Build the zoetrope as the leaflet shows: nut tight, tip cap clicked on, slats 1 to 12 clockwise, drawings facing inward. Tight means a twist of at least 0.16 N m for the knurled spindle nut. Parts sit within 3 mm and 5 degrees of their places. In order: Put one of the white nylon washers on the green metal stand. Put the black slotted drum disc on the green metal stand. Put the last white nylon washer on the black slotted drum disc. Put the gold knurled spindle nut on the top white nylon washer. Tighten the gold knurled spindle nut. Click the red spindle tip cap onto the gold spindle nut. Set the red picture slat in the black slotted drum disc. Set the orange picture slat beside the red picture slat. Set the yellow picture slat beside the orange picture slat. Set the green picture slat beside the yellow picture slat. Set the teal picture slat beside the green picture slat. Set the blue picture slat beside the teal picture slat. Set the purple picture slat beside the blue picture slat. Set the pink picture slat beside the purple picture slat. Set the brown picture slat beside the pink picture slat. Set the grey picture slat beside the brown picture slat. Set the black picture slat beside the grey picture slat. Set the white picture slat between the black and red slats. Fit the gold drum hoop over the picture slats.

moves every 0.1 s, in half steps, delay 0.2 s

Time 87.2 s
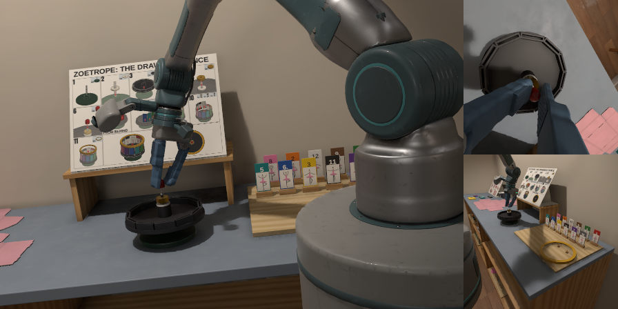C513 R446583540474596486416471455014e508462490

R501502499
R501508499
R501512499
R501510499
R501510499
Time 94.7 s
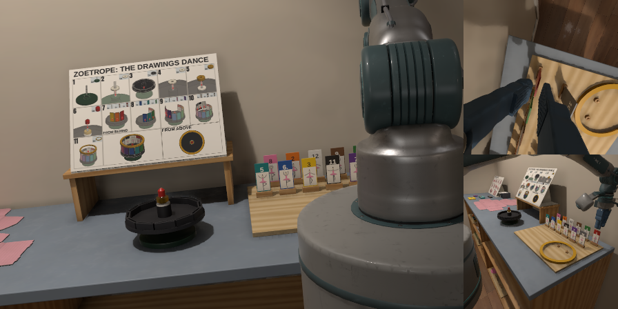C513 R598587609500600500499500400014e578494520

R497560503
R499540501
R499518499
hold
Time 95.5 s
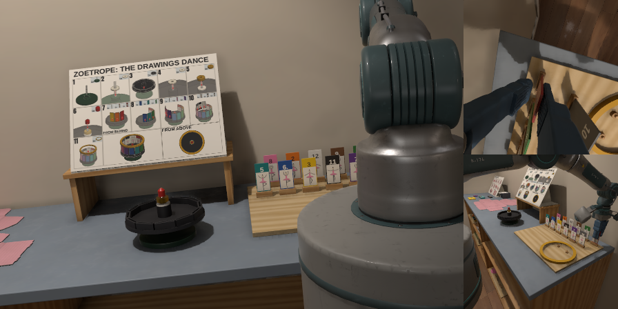C513 R598601610500600500499500400014e578503523

hold
hold
hold
hold
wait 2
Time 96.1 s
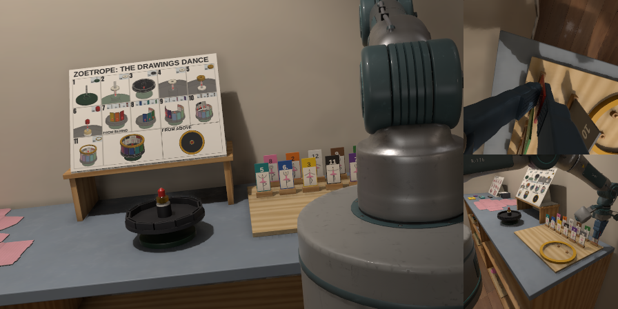C513 R598600610500600500499500400001e578503523

R499496496
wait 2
R500492497
R500486497
R500482497
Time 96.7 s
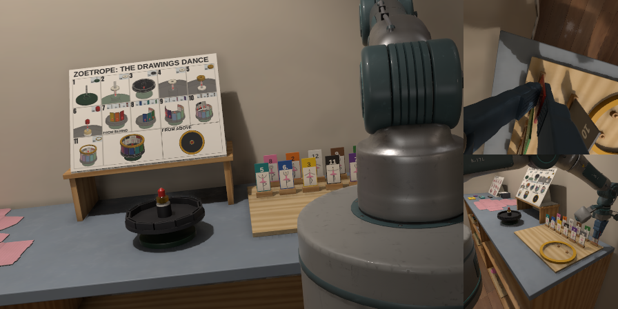C513 R598600610500600500499500400001e578502523

R500480497
R500478497
R500474497
R497460497
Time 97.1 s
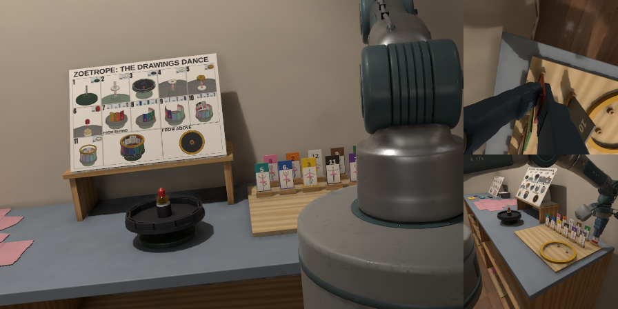C513 R598597610499600500499500400001e578501522

R497444497
R497422497
R499412496
R497418497
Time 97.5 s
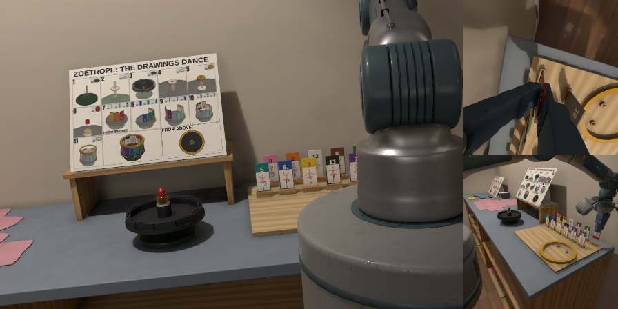C513 R598586610500600500499500400001e578495521

R497438497
R499466499
hold
R499498496
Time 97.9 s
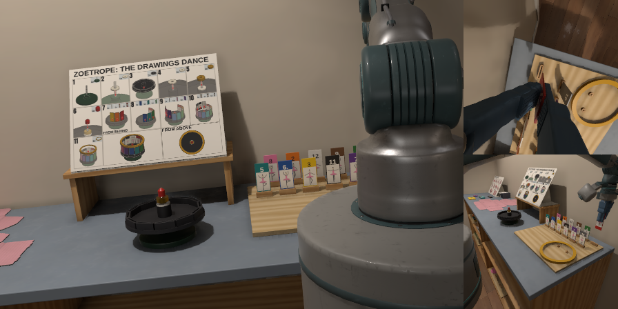C513 R598573610500600500499500400001e577490519

hold
hold
R483496492500498500500
R463496486500494500500
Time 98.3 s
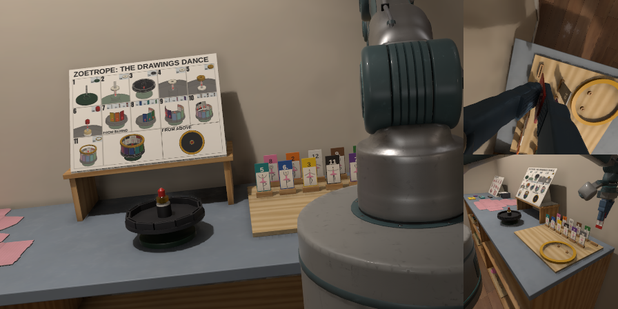C513 R598573610500600500499500400001e577490519

R429490474501488499500
R402486465501482499500
R381482457499478499500
R373484455497476500500
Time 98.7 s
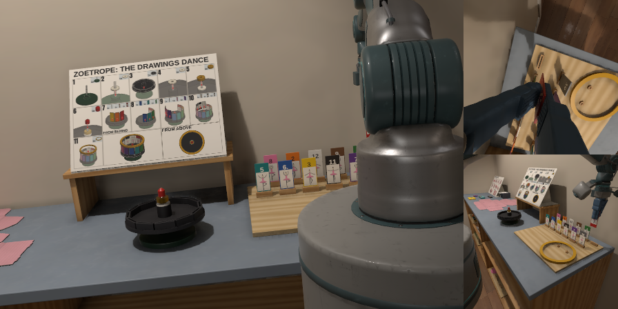C513 R585573606500600501507501400001e571479515

R369484453499476501500
R370484452499476501500
R370482452499476501500
R369484453499474501500
